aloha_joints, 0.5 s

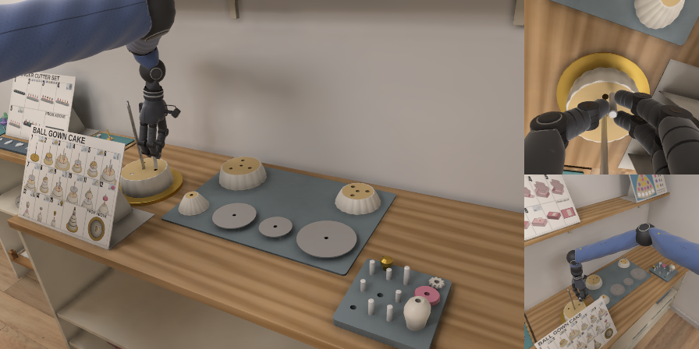R joints 91 8 -113 65 -66 19 -43, 891 59 149, -10 13 -99, -97 -22 7, 5, tips 0 -14 177, 15 13 178, -15 14 178. Torso joints 907. Base. Camera -63 -999 788, 72 49 -49, 52 -85 -10
[1.586, 0.142, -1.969, 1.137, -1.146, 0.324, -0.751, 0.03, 0.000, -0.014, 0.177, 0.015, 0.013, 0.178, -0.015, 0.014, 0.178, 0.907, 0.000, 0.000, 0.000]

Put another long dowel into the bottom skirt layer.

[1.579, 0.125, -1.965, 1.127, -1.141, 0.313, -0.741, 0.02, 0.000, -0.012, 0.176, 0.015, 0.013, 0.178, -0.015, 0.012, 0.178, 0.907, 0.000, 0.000, 0.001]
